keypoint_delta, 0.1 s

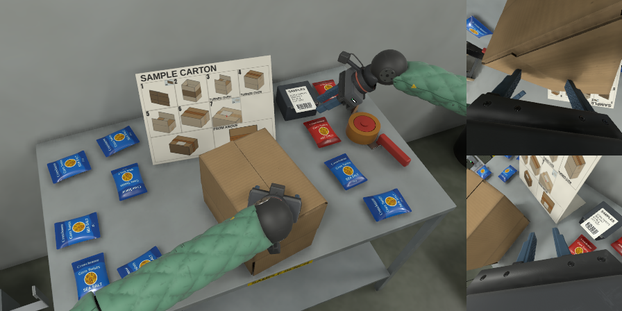R 265 849 831, -66 74 11, 19 2 98, 33. L 118 861 532, 17 69 70, -97 -1 24, 88. Base. Camera 1110, 1 80 60, 100 -2 0

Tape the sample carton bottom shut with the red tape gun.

R533508498498502517514503522 L500504502505504495496504497 B500500500
